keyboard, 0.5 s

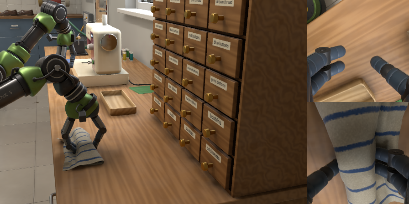R -191 409 861, 0 100 0, -96 0 -29, 39, tips 0 -28 145, 12 28 146, -12 28 146. L -357 290 1386, 0 100 0, 31 0 95, 33, tips 0 26 146, 12 -25 147, -12 -25 146. Base. Camera 426, 0 31 95, 100 -1 0

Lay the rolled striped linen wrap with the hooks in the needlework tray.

R> r12 x15 thumb 0 1 -1 index 0 -1 0 L> x1
